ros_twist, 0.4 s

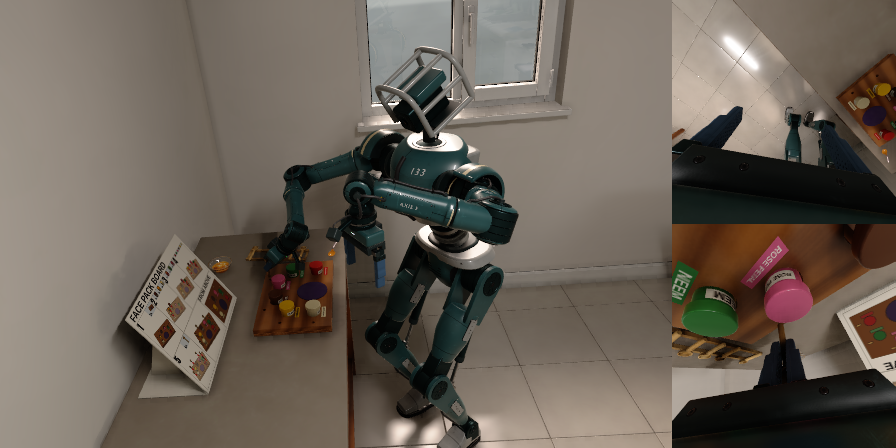R 502 -268 81, 33 -56 -76, 88 48 3, 8. L 470 299 351, 0 0 -100, 0 -100 0, 110. Base. Camera 990 1153 1017, -42 -78 -47, -85 51 -9

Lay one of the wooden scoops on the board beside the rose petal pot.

right_twist: {linear: {x: -0.004, y: 0.006, z: -0.012}, angular: {x: -0.03, y: 0.05, z: 0.02}}
right_gripper: {position: 0.000}
left_twist: {linear: {x: 0.000, y: 0.000, z: 0.000}, angular: {x: 0.00, y: 0.00, z: 0.00}}
left_gripper: {position: 0.110}
cmd_vel: {linear: {x: 0.000, y: 0.000}, angular: {z: 0.000}}
